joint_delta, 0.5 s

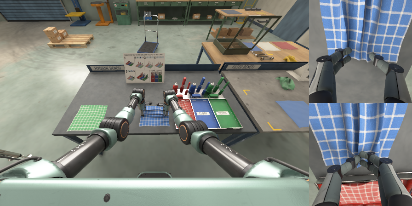R joints 41 -14 37 -9 -78 11, 599 -95 27, 0 2 -100, 100 -1 0, 0, tips 0 -9 145, 12 5 145, -12 5 144. L joints 44 -13 33 -7 -78 10, 606 94 32, -1 -5 -100, -100 1 1, 43, tips 0 30 146, 12 -29 147, -12 -31 147. Torso joints 860. Base. Head 0 52. Camera 132 0 774, 61 0 -79, 0 -100 0

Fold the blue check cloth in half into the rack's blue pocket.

R486500561509455489500t500501499i500499500m500499500 L477499558502464492498t500499499i500500500m500502499 B500500500 E500501
